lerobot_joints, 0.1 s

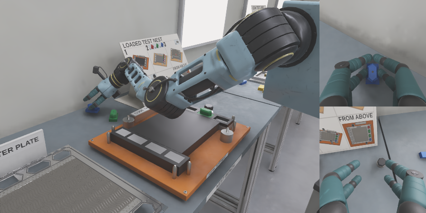R joints 22 53 -25 127 37 -79 129, 520 -239 151, 64 7 -76, 10 -99 0, 50, tips 19 -33 131, 19 33 131, -19 33 131, -19 -33 131. L joints 44 17 -32 59 -12 -72 160, 686 348 51, 52 54 -66, 73 -69 1, 0, tips 19 8 129, 19 -8 129, -19 -17 131, -19 17 131. Torso joints 739. Base. Camera -183 688 449, 71 -57 -41, -61 -79 4
{"right_j1.pos": 22.2, "right_j2.pos": 53.1, "right_j3.pos": -25.4, "right_j4.pos": 126.9, "right_j5.pos": 36.7, "right_j6.pos": -79.2, "right_j7.pos": 128.9, "right_grip.pos": 45, "right_thumb_x.pos": 18.6, "right_thumb_y.pos": -33.1, "right_thumb_z.pos": 131.2, "right_index_x.pos": 18.6, "right_index_y.pos": 32.9, "right_index_z.pos": 131.4, "right_middle_x.pos": -18.6, "right_middle_y.pos": 32.9, "right_middle_z.pos": 130.9, "right_ring_x.pos": -18.6, "right_ring_y.pos": -33.0, "right_ring_z.pos": 130.9, "left_j1.pos": 44.0, "left_j2.pos": 16.8, "left_j3.pos": -31.9, "left_j4.pos": 59.2, "left_j5.pos": -11.8, "left_j6.pos": -72.4, "left_j7.pos": 159.5, "left_grip.pos": 0, "left_thumb_x.pos": 18.6, "left_thumb_y.pos": 7.8, "left_thumb_z.pos": 128.9, "left_index_x.pos": 18.6, "left_index_y.pos": -8.3, "left_index_z.pos": 128.6, "left_middle_x.pos": -18.6, "left_middle_y.pos": -17.4, "left_middle_z.pos": 131.2, "left_ring_x.pos": -18.6, "left_ring_y.pos": 17.1, "left_ring_z.pos": 131.2, "t1.pos": 739.4, "forward.pos": 0.0, "left.pos": 0.0, "turn_left.pos": 0.0}

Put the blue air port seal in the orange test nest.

{"right_j1.pos": 22.2, "right_j2.pos": 53.0, "right_j3.pos": -25.4, "right_j4.pos": 126.9, "right_j5.pos": 36.7, "right_j6.pos": -79.2, "right_j7.pos": 128.9, "right_grip.pos": 45, "right_thumb_x.pos": 18.6, "right_thumb_y.pos": -32.8, "right_thumb_z.pos": 131.1, "right_index_x.pos": 18.6, "right_index_y.pos": 32.9, "right_index_z.pos": 131.3, "right_middle_x.pos": -18.6, "right_middle_y.pos": 32.6, "right_middle_z.pos": 130.9, "right_ring_x.pos": -18.6, "right_ring_y.pos": -32.9, "right_ring_z.pos": 130.9, "left_j1.pos": 45.1, "left_j2.pos": 17.9, "left_j3.pos": -30.5, "left_j4.pos": 64.5, "left_j5.pos": -10.5, "left_j6.pos": -77.5, "left_j7.pos": 156.1, "left_grip.pos": 0, "left_thumb_x.pos": 18.6, "left_thumb_y.pos": 5.5, "left_thumb_z.pos": 128.0, "left_index_x.pos": 18.6, "left_index_y.pos": -4.3, "left_index_z.pos": 126.6, "left_middle_x.pos": -18.6, "left_middle_y.pos": -3.9, "left_middle_z.pos": 126.5, "left_ring_x.pos": -18.6, "left_ring_y.pos": 3.4, "left_ring_z.pos": 126.5, "t1.pos": 739.5, "forward.pos": 0.2, "left.pos": -0.1, "turn_left.pos": 0.0}
